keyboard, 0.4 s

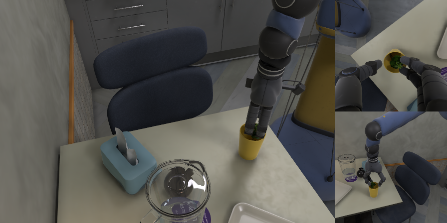R 226 581 557, 2 100 6, -39 7 -92, 45, tips 0 -35 176, 15 33 178, -15 33 178. Camera 716, -3 69 72, 100 5 0

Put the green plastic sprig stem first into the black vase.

> d1 r1 w4
